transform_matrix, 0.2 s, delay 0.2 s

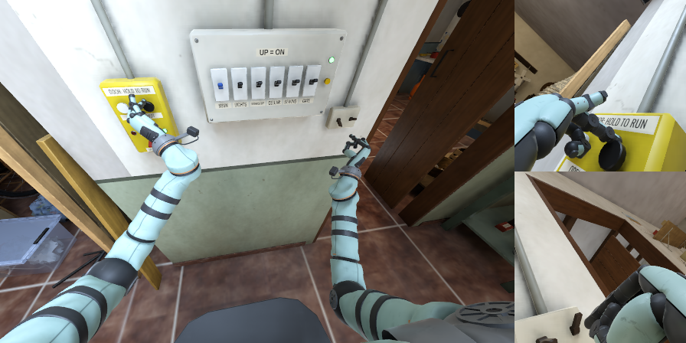R 536 -418 1176, 96 0 26, -15 -83 54, 0, tips 18 37 67, 15 40 104, 5 37 62. L 591 217 1301, 96 14 22, 25 -80 -55, 0, tips 45 -73 75, 24 -43 106, 5 -37 62. Camera 85 -11 1500, 71 -12 -69, -16 -99 1
right matrix: -0.216 -0.152 0.964 0.536 0.563 -0.826 -0.004 -0.418 0.798 0.542 0.264 1.176; gripper: 0.000; thumb: 0.018 0.037 0.067; index: 0.015 0.040 0.104; middle: 0.005 0.037 0.062
left matrix: -0.100 0.246 0.964 0.591 -0.586 -0.798 0.143 0.217 0.804 -0.551 0.224 1.301; gripper: 0.000; thumb: 0.045 -0.073 0.075; index: 0.024 -0.043 0.106; middle: 0.005 -0.037 0.062

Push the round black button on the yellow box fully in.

right matrix: -0.192 -0.175 0.966 0.541 0.567 -0.823 -0.036 -0.418 0.801 0.540 0.257 1.171; thumb: 0.018 0.037 0.068; index: 0.014 0.040 0.104
left matrix: -0.096 0.239 0.966 0.594 -0.589 -0.796 0.138 0.213 0.802 -0.556 0.217 1.298; thumb: 0.027 -0.039 0.066; index: 0.013 -0.027 0.098; middle: 0.005 -0.036 0.063
